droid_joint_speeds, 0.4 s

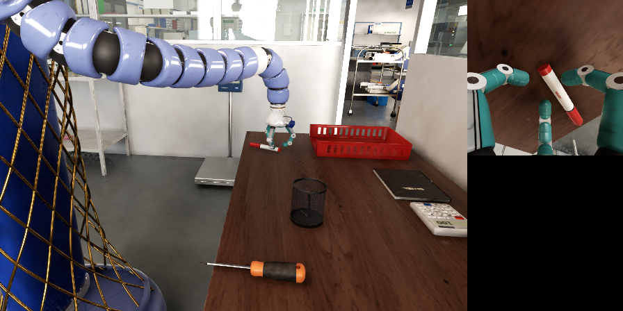R joints -15 25 -20 4 -10 -31 -131, 678 380 17, 3 3 -100, -100 -8 -3, 46, tips 0 -31 132, 27 16 133, -27 15 133. Torso joints 474. Camera 630 -849 427, -9 93 -35, 99 10 1

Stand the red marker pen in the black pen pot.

[-0.02, 0.00, 0.02, -0.02, 0.01, 0.02, 0.00, 0.68, 0.000, 0.000, 0.000, 0.000, 0.000, 0.000, 0.000, 0.000, 0.000, 0.000]
